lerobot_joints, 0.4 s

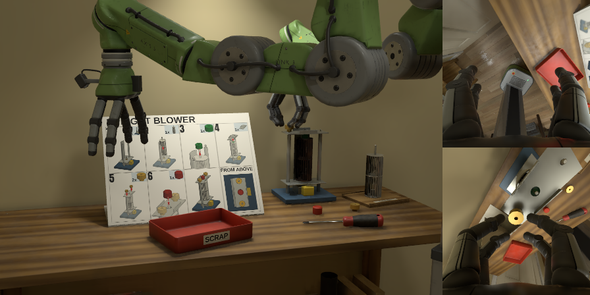R joints 22 28 44 37 127 149 -88, 591 -368 1086, -2 14 -99, -99 -15 -1, 36, tips 19 -26 146, 18 26 147, -18 20 145, -18 -20 145. L joints 11 -8 88 35 117 152 -138, 516 279 1113, 0 0 -100, 45 -89 0, 126, tips 18 74 147, 18 -74 147, -18 -74 147, -18 74 147. Torso joints 847. Base. Camera -372 916 1298, 68 -71 -18, -72 -69 0
{"right_j1.pos": 21.9, "right_j2.pos": 28.4, "right_j3.pos": 44.1, "right_j4.pos": 36.9, "right_j5.pos": 127.2, "right_j6.pos": 148.6, "right_j7.pos": -88.4, "right_grip.pos": 28, "right_thumb_x.pos": 18.7, "right_thumb_y.pos": -25.8, "right_thumb_z.pos": 146.2, "right_index_x.pos": 18.4, "right_index_y.pos": 25.8, "right_index_z.pos": 146.7, "right_middle_x.pos": -18.4, "right_middle_y.pos": 20.4, "right_middle_z.pos": 145.2, "right_ring_x.pos": -18.4, "right_ring_y.pos": -19.9, "right_ring_z.pos": 145.1, "left_j1.pos": 10.9, "left_j2.pos": -8.1, "left_j3.pos": 87.9, "left_j4.pos": 34.7, "left_j5.pos": 116.5, "left_j6.pos": 152.2, "left_j7.pos": -138.0, "left_grip.pos": 100, "left_thumb_x.pos": 18.4, "left_thumb_y.pos": 74.0, "left_thumb_z.pos": 146.6, "left_index_x.pos": 18.4, "left_index_y.pos": -74.1, "left_index_z.pos": 146.5, "left_middle_x.pos": -18.4, "left_middle_y.pos": -74.1, "left_middle_z.pos": 146.5, "left_ring_x.pos": -18.4, "left_ring_y.pos": 74.1, "left_ring_z.pos": 146.5, "t1.pos": 847.1, "forward.pos": 0.0, "left.pos": 0.0, "turn_left.pos": 0.0}

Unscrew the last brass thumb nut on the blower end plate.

{"right_j1.pos": 21.9, "right_j2.pos": 28.9, "right_j3.pos": 31.3, "right_j4.pos": 56.1, "right_j5.pos": 128.6, "right_j6.pos": 147.3, "right_j7.pos": -32.1, "right_grip.pos": 27, "right_thumb_x.pos": 18.7, "right_thumb_y.pos": -26.1, "right_thumb_z.pos": 146.1, "right_index_x.pos": 18.4, "right_index_y.pos": 25.3, "right_index_z.pos": 146.6, "right_middle_x.pos": -18.4, "right_middle_y.pos": 24.8, "right_middle_z.pos": 146.9, "right_ring_x.pos": -18.4, "right_ring_y.pos": -24.6, "right_ring_z.pos": 146.2, "left_j1.pos": 10.9, "left_j2.pos": -8.1, "left_j3.pos": 87.9, "left_j4.pos": 34.6, "left_j5.pos": 116.5, "left_j6.pos": 152.2, "left_j7.pos": -137.9, "left_grip.pos": 100, "left_thumb_x.pos": 18.4, "left_thumb_y.pos": 74.0, "left_thumb_z.pos": 146.6, "left_index_x.pos": 18.4, "left_index_y.pos": -74.1, "left_index_z.pos": 146.5, "left_middle_x.pos": -18.4, "left_middle_y.pos": -74.1, "left_middle_z.pos": 146.5, "left_ring_x.pos": -18.4, "left_ring_y.pos": 74.1, "left_ring_z.pos": 146.5, "t1.pos": 847.1, "forward.pos": 0.1, "left.pos": 0.0, "turn_left.pos": 0.0}
